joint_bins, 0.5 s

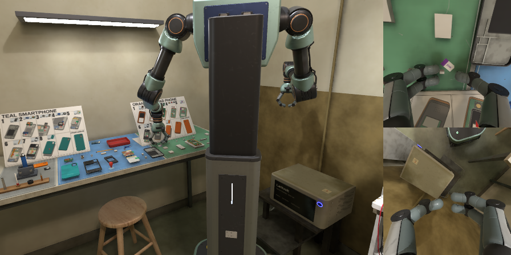R joints 16 16 97 16 -113 -76, 490 -321 230, 0 0 -100, 20 98 0, 13, tips 0 -15 130, 12 14 130, -12 15 131. L joints -3 30 70 31 -71 -61, 367 465 8, -1 0 -100, -64 77 1, 26, tips 0 22 130, 12 -21 131, -12 -21 131. Torso joints 907. Base. Camera -969 5 511, 95 17 -27, 17 -98 -3

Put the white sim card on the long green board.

128 128 128 128 128 128 26 128 128 128 128 128 128 128 128 128 118 131 142 130 128 74 54 128 128 128 128 128 128 128 128 128 128 128 128 128
